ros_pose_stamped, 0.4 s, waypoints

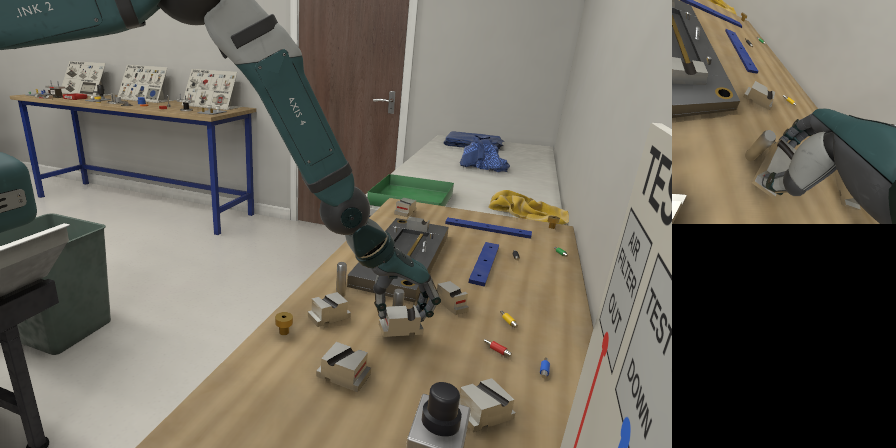R 481 -486 54, 9 5 -99, 52 -85 0, 50, tips 15 16 124, 21 81 125, 4 82 125. Base. Camera -217 -658 490, 85 37 -36, 41 -91 4
pose: {position: {x: 0.4806, y: -0.4860, z: 0.0536}, orientation: {x: -0.962, y: -0.269, z: -0.050, w: 0.014}}
gripper: {position: 0.0498}
thumb: {thumb_x: 0.0153, thumb_y: 0.0164, thumb_z: 0.1245}
index: {index_x: 0.0211, index_y: 0.0808, index_z: 0.1254}
middle: {middle_x: 0.0040, middle_y: 0.0816, middle_z: 0.1252}
base: {forward: 0.0000, left: 0.0000, turn_left: 0.000}

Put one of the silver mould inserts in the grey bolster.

pose: {position: {x: 0.4737, y: -0.4903, z: 0.1474}, orientation: {x: -0.963, y: -0.264, z: -0.049, w: 0.013}}
gripper: {position: 0.0349}
thumb: {thumb_x: 0.0183, thumb_y: 0.0503, thumb_z: 0.1144}
index: {index_x: 0.0203, index_y: 0.0553, index_z: 0.1199}
middle: {middle_x: 0.0043, middle_y: 0.0676, middle_z: 0.1225}
base: {forward: -0.0001, left: 0.0000, turn_left: -0.001}
